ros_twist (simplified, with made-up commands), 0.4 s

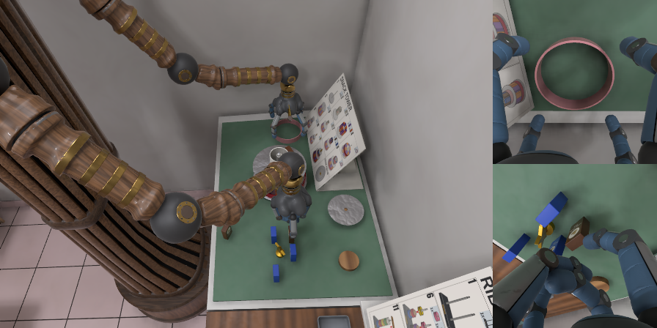R 660 -159 116, 0 -20 -98, 100 3 0, 0, tips 0 19 149, 30 0 179, 0 -24 111, -37 0 179. L 684 375 73, 0 0 -100, -70 -72 0, 162, tips 0 91 179, 91 0 179, 0 -91 179, -91 0 179. Base. Camera 602 -698 1195, -8 60 -79, 100 0 -9

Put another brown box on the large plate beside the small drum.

right_twist: {linear: {x: 0.004, y: -0.001, z: -0.082}, angular: {x: 0.00, y: 0.00, z: -0.02}}
right_gripper: {position: 0.000}
right_thumb: {thumb_x: 0.000, thumb_y: 0.000, thumb_z: 0.007}
right_index: {index_x: 0.000, index_y: 0.000, index_z: 0.000}
right_middle: {middle_x: 0.000, middle_y: 0.000, middle_z: 0.000}
right_ring: {ring_x: 0.000, ring_y: 0.000, ring_z: 0.000}
left_twist: {linear: {x: 0.000, y: 0.000, z: 0.000}, angular: {x: 0.00, y: 0.00, z: 0.00}}
left_gripper: {position: 0.162}
left_thumb: {thumb_x: 0.000, thumb_y: 0.000, thumb_z: 0.000}
left_index: {index_x: 0.000, index_y: 0.000, index_z: 0.000}
left_middle: {middle_x: 0.000, middle_y: 0.000, middle_z: 0.000}
left_ring: {ring_x: 0.000, ring_y: 0.000, ring_z: 0.000}
cmd_vel: {linear: {x: 0.000, y: 0.000}, angular: {z: 0.000}}
